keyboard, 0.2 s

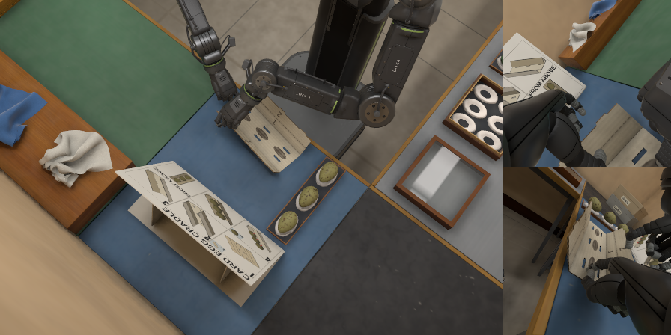R -58 1412 696, 2 100 -2, 50 -3 -87, 0, tips 28 66 79, 24 92 102, 5 34 54, -8 32 49, -18 31 46. L -49 1341 588, -3 100 -2, 83 3 55, 38, tips 15 -6 97, 13 -76 100, 5 -36 74, -8 -32 62, -17 -32 53. Base. Camera 1419, 1 95 31, 100 -1 0

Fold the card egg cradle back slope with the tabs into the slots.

L> z42 thumb -1 10 2 index 2 -7 1 middle -1 -36 17 ring -2 -41 26 little -5 -34 26
